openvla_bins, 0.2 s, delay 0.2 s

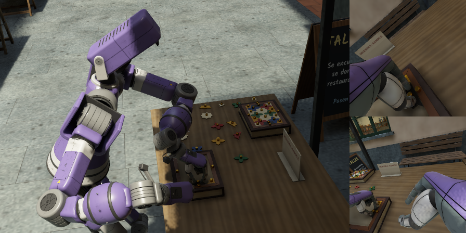R 21 242 1393, 4 24 97, 100 -9 -2, 15, tips 15 26 124, 15 68 125, 6 44 74, -10 40 66. L 91 245 1658, 12 85 52, -99 10 7, 7, tips 15 -31 124, 15 -62 126, 7 -43 72, -10 -41 64. Base. Camera 1135, -9 -85 -51

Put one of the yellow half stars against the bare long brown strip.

128 128 128 128 128 128 38 128 128 128 128 128 128 128 128 128 128 128 128 128 124 126 128 128 128 20 128 128 128 128 128 128 128 128 129 128 128 128 128 128 128
